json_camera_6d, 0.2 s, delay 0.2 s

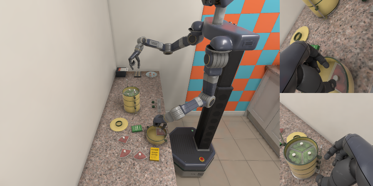R -37 -214 1243, 21 96 16, -91 26 -32, 22, tips 15 21 124, 15 72 125, 7 43 74, -10 40 66, -21 39 60. L 140 236 1038, 2 81 59, 77 36 -53, 15, tips 15 -26 124, 15 -69 126, 6 -43 74, -10 -40 66, -21 -39 60. Base. Camera 872, -3 -81 -58
{"right": {"position": [-0.037, -0.214, 1.243], "rotation": [0.347, 0.082, -0.934, -0.913, 0.256, -0.317], "gripper": 0.022, "thumb": [0.015, 0.021, 0.124], "index": [0.015, 0.072, 0.125], "middle": [0.007, 0.043, 0.074], "ring": [-0.010, 0.040, 0.066], "little": [-0.021, 0.039, 0.060]}, "left": {"position": [0.140, 0.236, 1.038], "rotation": [0.641, -0.461, 0.613, 0.767, 0.361, -0.531], "gripper": 0.015, "thumb": [0.015, -0.026, 0.124], "index": [0.015, -0.069, 0.126], "middle": [0.006, -0.043, 0.074], "ring": [-0.010, -0.040, 0.066], "little": [-0.021, -0.039, 0.060]}, "base": [0.000, 0.000, 0.000]}

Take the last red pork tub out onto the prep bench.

{"right": {"position": [-0.037, -0.214, 1.243], "rotation": [0.347, 0.082, -0.934, -0.913, 0.256, -0.317], "gripper": 0.022, "thumb": [0.015, 0.021, 0.124], "index": [0.015, 0.072, 0.125], "middle": [0.006, 0.043, 0.073], "ring": [-0.010, 0.040, 0.066], "little": [-0.021, 0.039, 0.059]}, "left": {"position": [0.144, 0.254, 1.046], "rotation": [0.641, -0.462, 0.613, 0.767, 0.361, -0.530], "gripper": 0.015, "thumb": [0.015, -0.026, 0.124], "index": [0.015, -0.066, 0.126], "middle": [0.007, -0.043, 0.074], "ring": [-0.010, -0.040, 0.066], "little": [-0.021, -0.039, 0.059]}, "base": [0.000, 0.000, 0.000]}
